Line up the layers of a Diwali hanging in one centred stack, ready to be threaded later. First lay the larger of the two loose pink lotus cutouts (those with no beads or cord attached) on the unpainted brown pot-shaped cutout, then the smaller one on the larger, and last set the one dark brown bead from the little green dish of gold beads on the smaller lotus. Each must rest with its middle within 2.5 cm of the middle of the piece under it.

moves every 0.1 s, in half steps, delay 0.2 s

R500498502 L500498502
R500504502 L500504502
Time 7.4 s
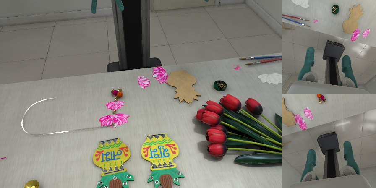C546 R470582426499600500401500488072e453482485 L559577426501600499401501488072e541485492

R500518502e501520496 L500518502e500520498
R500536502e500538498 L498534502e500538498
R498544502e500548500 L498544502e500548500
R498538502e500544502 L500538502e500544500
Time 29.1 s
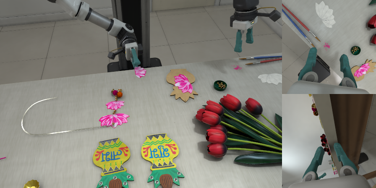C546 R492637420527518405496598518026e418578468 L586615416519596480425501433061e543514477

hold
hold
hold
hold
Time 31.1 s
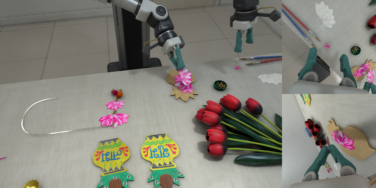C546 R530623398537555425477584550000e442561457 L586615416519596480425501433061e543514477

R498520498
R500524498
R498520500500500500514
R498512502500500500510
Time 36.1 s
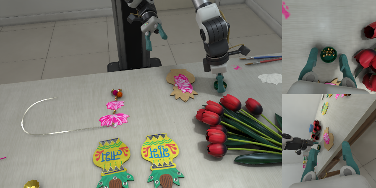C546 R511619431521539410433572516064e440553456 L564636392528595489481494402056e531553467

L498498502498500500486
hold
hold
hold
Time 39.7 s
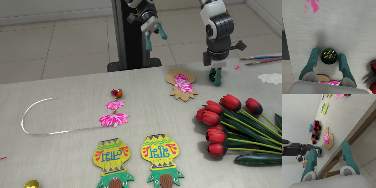C546 R511619431521539410433572515064e440553456 L563637403515599501498501400050e531546467

L497498504500524500500
L495498503500522500500
L497498504500514500500
hold
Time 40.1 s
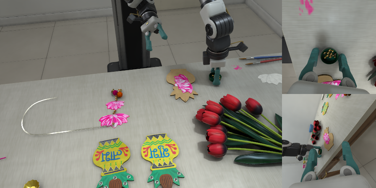C546 R511619431521539410433572515064e440553456 L563637403515599499485501401050e531545467

hold
L500498502500500500491
hold
hold
hold
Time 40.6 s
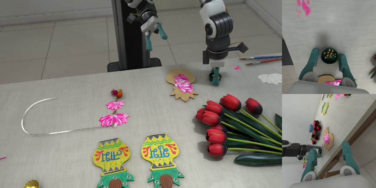C546 R511619431521539410433572515064e440553456 L562637403515599498481501402050e531544467

hold
hold
hold
hold
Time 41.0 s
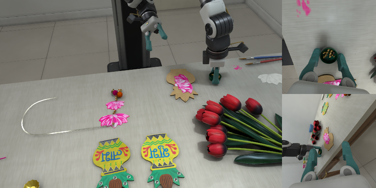C546 R511619431521539410433572515064e440553456 L562637403515599498481501402043e531544467

L500500502
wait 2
R499500508492498513500 L500482502500506500500
R497502516481494525500e528508501 L497464504500512500500
R498504522476494530500 L493456507500518500500e485462503
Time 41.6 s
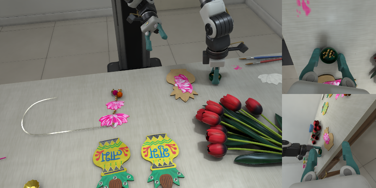C546 R511619431521539410432572515064e440553456 L562637403515599498481501402043e531544467

R498506522476494530500 L488464510500522500500
R498506522478494531500 L484476511500528500500
R500504520478494531500 L480484513500534500500
R502506523478494531500 L475490516500540500500
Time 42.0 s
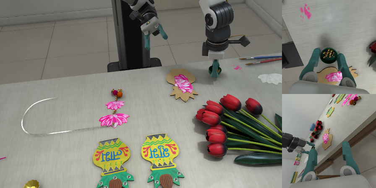C546 R511621435518528406418557501064e447555456 L561630404514599496467501406043e529537468

R502508523478494531500 L472492520500540500500
R502508525478494531500 L472492521500540500500
R502506525476494530500 L472492520500540500500
R502508525476494530500 L473492518500540500500
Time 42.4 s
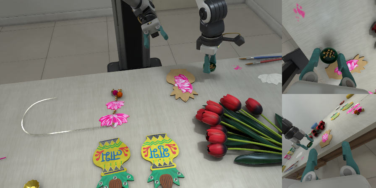C546 R511622439517518403408537490064e456556457 L556628407513599492443501418043e527529469

R502508521478494531500 L475492518500538500500
R502508523478494531500 L475494518500538500500
R502508523481494529500e578486532 L473494518500540500500
R500504514487496518500e570476529 L473494518502540500500
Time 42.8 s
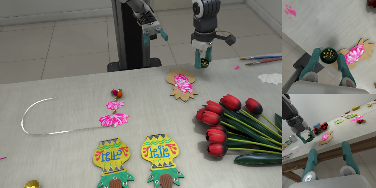C546 R512624443520506402403513481064e465559460 L551627410510599488422500437043e527523472

L475494518502540500500
R498498502 L475494518500538500500
L471494517500540500500
L471494517500540500500
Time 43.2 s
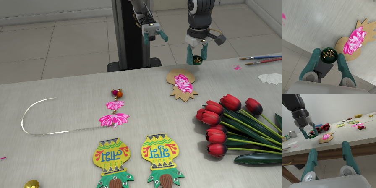C546 R512625446522500402402501478064e476557465 L546626414506599487407501462043e528519473

R500498502 L473492518500540500500
L475492516500538500500
L475492518500538500500
L475494518500540500500
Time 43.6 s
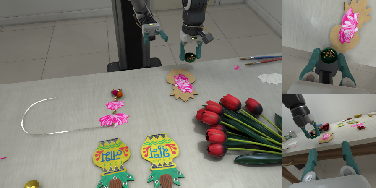C546 R512625446522500402402501478064e476557465 L540625417503599485401501490043e529515475

L475494516500540500500
L475496516500540500500
L475496518502540500500
L475496518500540500500
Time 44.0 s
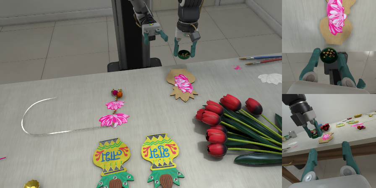C546 R512625446522500402402501478064e476557465 L535624420498599485402501518043e531512477

L475494518500540500500
L477496516500538500500
L475496516500538500500
L473496516500540500500
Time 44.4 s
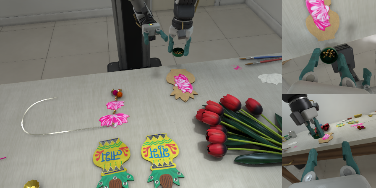C546 R512625446522500402402501478064e476557465 L530624423494599486411501545043e533510478

L475496516500540500500
L475498516500540500500
L475498516500538500500
L475498516500538500500
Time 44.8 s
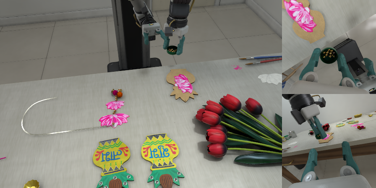C546 R512625446522500402402501478064e476557465 L525624426491599488427502568043e535509479

L477500516500540500500
L475500518502540500500
R500498498 L475500518502540500500
R504496476 L475498518500538500500
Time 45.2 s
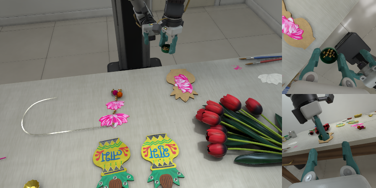C546 R512625446522500402402501478064e476557465 L520624428488599491449502586043e536509479

R507496459 L475498516500536500500
R506498467 L484498509500524500500
R502498488 L493498505
hold
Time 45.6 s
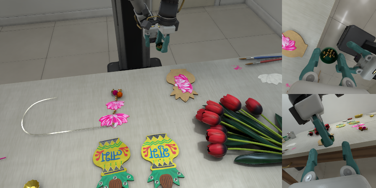C546 R513624440521500402402501479064e475555464 L515624432486599495474501596043e537509479

hold
hold
R504500476
R508500453
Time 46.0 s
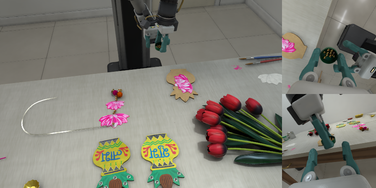C546 R513624439522500402402501478064e475555464 L514624432486599495475501597043e537509479

R509498449
R507496461
R504496478
hold
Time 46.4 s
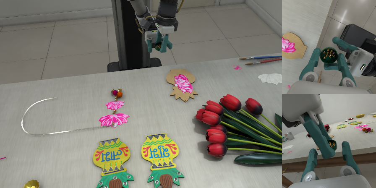C546 R515624431521500402402501479064e474554463 L514624432486599495475501597043e537509479

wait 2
R500500502
R500502502500500500475
hold
R500500502
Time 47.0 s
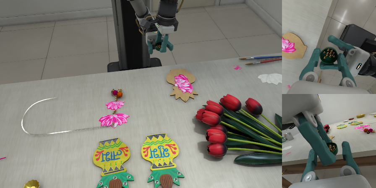C546 R515624429522500402402501478064e474553463 L514624432486599495475501597043e537509479

hold
hold
hold
hold
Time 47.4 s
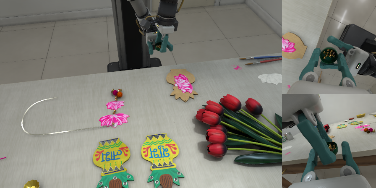C546 R515625429522500402402501478055e474554463 L514624432486599495475501597043e537509479

hold
L500498502498500500514
hold
hold
hold
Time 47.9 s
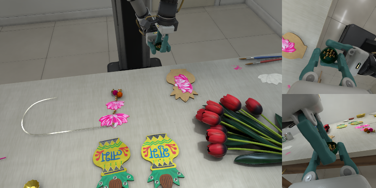C546 R515625429522500402402501478041e474554463 L514624432486599495475501597043e537509479

hold
hold
L500482502
L504454503e499472520
L506448503
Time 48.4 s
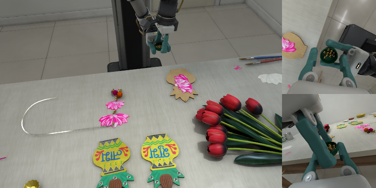C546 R515625429522500402402501478041e474554463 L514624432486599495475502597057e537509479

L503470505
L502492502
hold
hold
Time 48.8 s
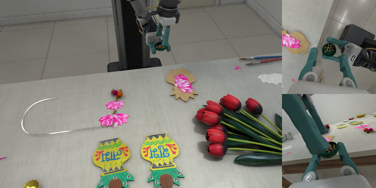C546 R515625429522500402402501478041e474554463 L515616432486599494475502597057e537503483

R500498502500500500493 L504498478500516498500
L510498457501532496500
L511500447501540496500
R498498500500500500504 L507506448501540496500
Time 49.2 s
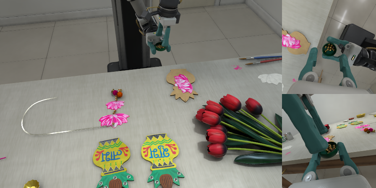C546 R515625429522500402402501478041e474554463 L516616430486599495479502598057e537504482

R492500501506502503500 L502510456499540496500
R486504502513504504500 L496514463499540496500
R484504501517504505500 L492516466497540495500
R482504501517504505500 L487520467496540497500
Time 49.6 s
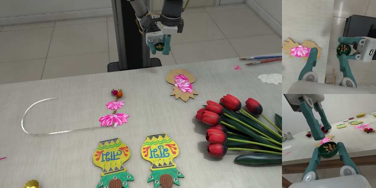C546 R515625429521502402402501479041e473553463 L517618420488599500507501600057e539513477

R482504499517504505500 L485520467496540497500
R484506499517504505500 L487522469498540498500
R480506500521504506500 L487522471499540496500
R476508500523504506500 L485524471496540497500
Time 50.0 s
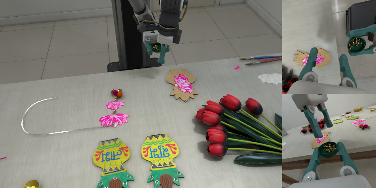C546 R511626429518515403402500482041e470549461 L515622413491600502535502594057e538521472

R470512497529506507500 L485524471496540497500
R467516494535506508500 L488522474496536497500
R465518494537506507500 L493514484498524498500
R462518495537506507500
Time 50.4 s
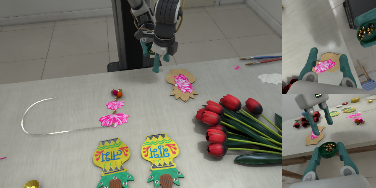C546 R507629428514532406401498485041e465544459 L512627406493600503560501580057e535532469

R464520496539506509500
R464520498539506509500e458470497
R466520496539506509500e460478497 L500498502
R470516495539506507500e465476500
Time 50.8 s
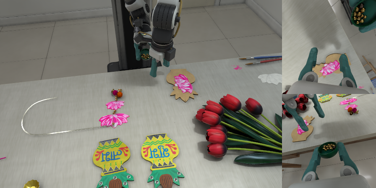C546 R499633427508556418401496488041e457536458 L511629404495600504569501573057e534536468

R479516494539504507500
R486516498537502507500
R490516498539502507500
R490514498539504507500
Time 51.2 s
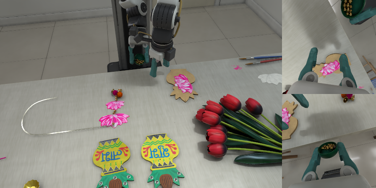C546 R493637426501577436401494491041e450531458 L511629404495600503568501573057e534536468

R488516498540504505500
R490514500536504504500
R494508501524502502500
hold
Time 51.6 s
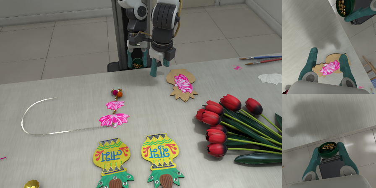C546 R491641425496591459401492491041e450529458 L511629404495600503568501573057e534536468

hold
hold
R488500500501500506500
R476502500500502512500
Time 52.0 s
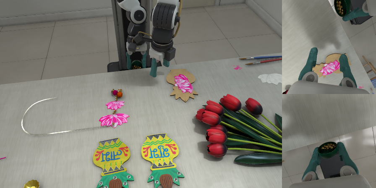C546 R491642425495595469401492491041e449530458 L511629404495600503568501573057e534536468

R470502499501504516500
R468500496501504516500
R468500494501502516500
R468500494501502516500
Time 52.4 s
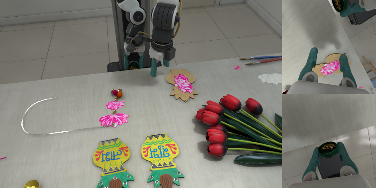C546 R487643425488595469401485492041e449530458 L511629404495600503568501573057e534536468

R475500494505500515500
R481498493510498512500
R485496493512498510500
R487494496513498508500
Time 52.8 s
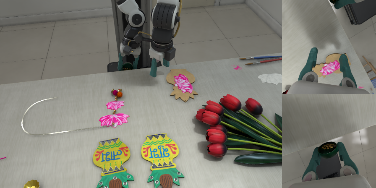C546 R481643423478593472404475492041e450531458 L511629404495600503568501573057e534536468

R492494497513498506500
R498494498515498505500
R500496500515498505500
R498496500516498503500
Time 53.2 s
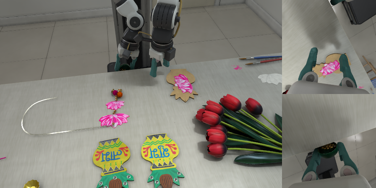C546 R478642422472594480405470488041e449532457 L511629404495600503568501573057e534536468

R500498502510498502500
hold
hold
hold
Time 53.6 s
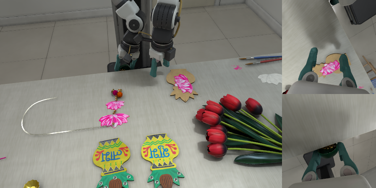C546 R478642422471595489406469484041e447535457 L511629404495600503568501573057e534536468

hold
R500498500
hold
R502498502
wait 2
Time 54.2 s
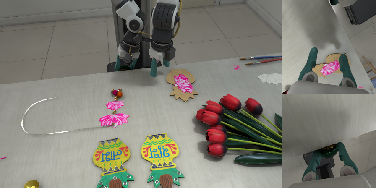C546 R478642421470595489406469484041e448535457 L511629404495600503568501573057e534536468

hold
R500494500508500501500
R500492500516500503500
R500492502518500503500
R500492502516500503500
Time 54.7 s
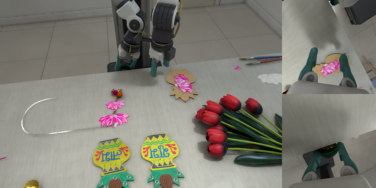C546 R478642421470595491407469483041e448536457 L511629404495600503568501573057e534536468

R499490504514500502500
R499492504514500502500
R500494502
hold
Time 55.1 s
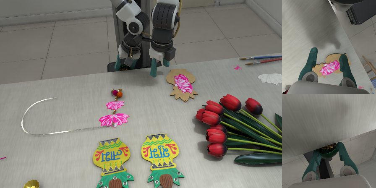C546 R478640422468595502407469480041e447538456 L511629404495600503568501573057e534536468

hold
hold
R498498502499498506500
R496496501500498510500
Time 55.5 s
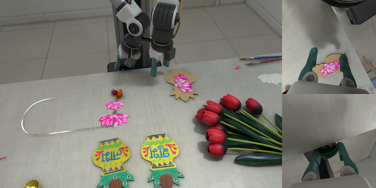C546 R478639422468594506407470478041e447539456 L511629404495600503568501573057e534536468

R496496501500498512500
R496496501500498512500
R496498501500498512500
R496498501502500513500
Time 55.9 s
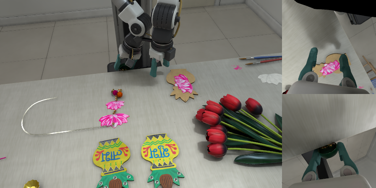C546 R478639422463593506409465477041e449540456 L511629404495600503568501573057e534536468

hold
hold
hold
R500500502496498499500
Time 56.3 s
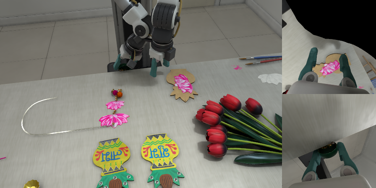C546 R477639421455589506412458477041e452542456 L511629404495600503568501573057e534536468

R500504500494500499500
R502506500492500499500
R502506500490500496500
R502504500487504494500
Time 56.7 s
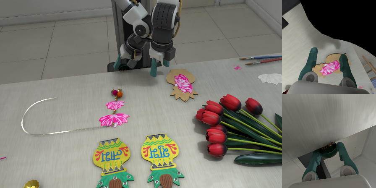C546 R477640421456590504412458477041e452541456 L511629404495600503568501573057e534536468

R500500500485508493500
R502500500483508493500
R502500500481506491500
R502500500477504490500
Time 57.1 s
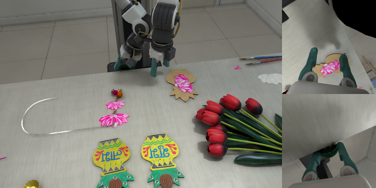C546 R477641421459591498410459483041e452540456 L511629404495600503568501573057e534536468

R500500500473502489500
R502500502474500487500
R502500502474500487500
R502500502474498487500
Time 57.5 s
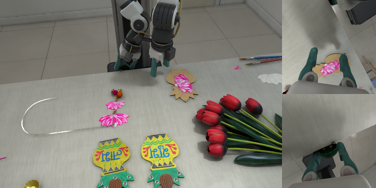C546 R478641421464592484407463492041e451535457 L511629404495600503568501573057e534536468

R502502502472498487500
R500502500472496485500
R498504500472496485500
R496502499473494483500
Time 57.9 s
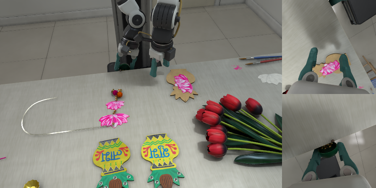C546 R478642421473590466404471498041e452530458 L511629404495600503568501573057e534536468

R498502500471494483500 L495498503500498500465
R498502502471492483500 L481496507500486500500
R498502502470492485500 L463494512500474500500
R498500502470492485500 L454492516500468500500
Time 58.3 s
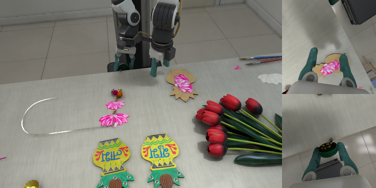C546 R478643421485584448402482499041e452529459 L511629404495600503568501573057e533536468

R498500500468490484500 L454490516500466500500
R498500500468490484500 L454492516500464500500
R500500500468490486500 L456496517500464500500
R500498500468490488500 L457494515500466500500
